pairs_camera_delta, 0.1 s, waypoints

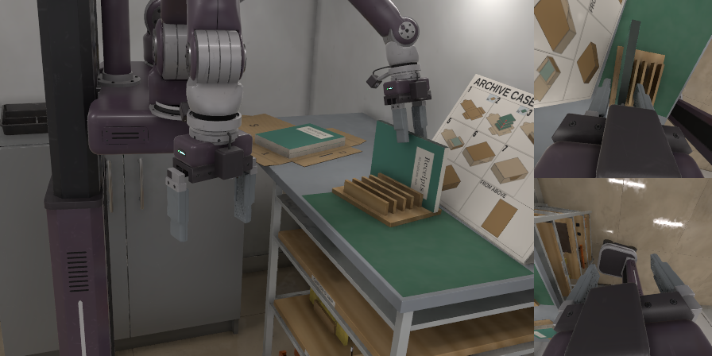R -75 58 827, -5 93 38, -78 20 -60, 94. L 319 -93 1327, 13 99 8, -85 15 -50, 43. Base. Camera 552, 5 -92 -38

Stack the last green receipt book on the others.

R: position x=-1 y=+0 z=+0 | L: position x=+0 y=+2 z=+1 rotation rx=+0.3 ry=+0.0 rz=+0.2 | base forward=+0 left=+0 turn_left=+0.0
